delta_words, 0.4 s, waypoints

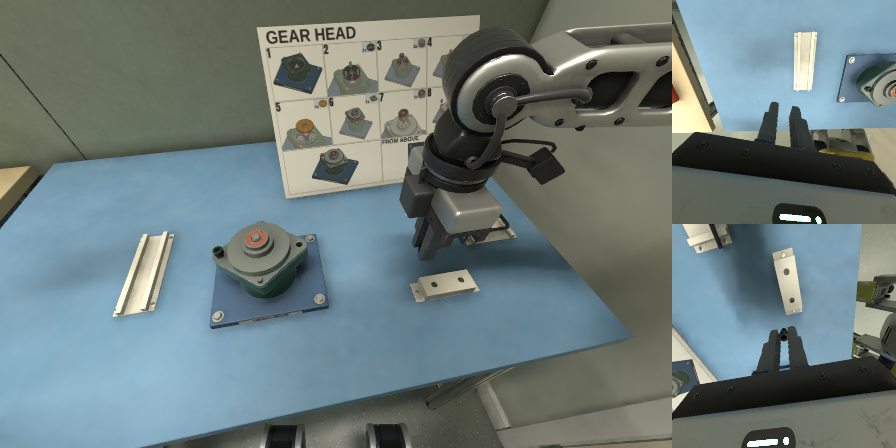R 119 293 220, 0 100 0, 18 -1 -98, 12. L -364 164 197, 0 100 0, 100 0 -7, 17. Base. Camera 390, 0 75 66, 100 0 0

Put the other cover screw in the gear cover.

R left 138 up 40 away 13 tipaway 0 close 12 L right 0 tipaway 0 B500500500
